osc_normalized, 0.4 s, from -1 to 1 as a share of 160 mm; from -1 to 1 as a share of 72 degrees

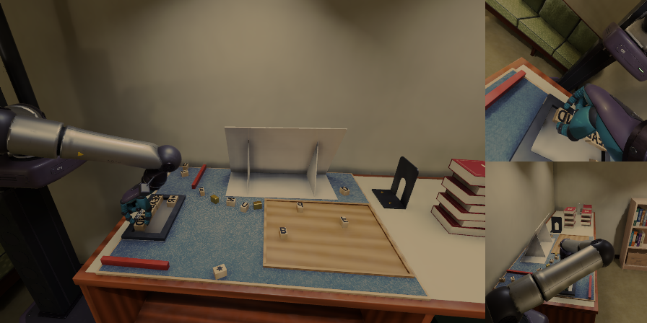R 446 -117 47, 0 -1 -100, -100 -2 0, 19, tips 15 24 124, 15 70 126, 7 45 63, -10 42 56, -22 41 51. Base. Camera 825 -684 544, -9 89 -44, 100 10 -1

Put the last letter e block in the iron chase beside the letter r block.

[-0.010, 0.081, 0.234, 0.000, 0.001, -0.220, 0.45, 0.000, -0.019, 0.000, 0.004, 0.025, 0.001, 0.000, -0.008, 0.064, 0.001, -0.004, 0.048, -0.004, -0.009, 0.033, 0.000, 0.000, 0.000]
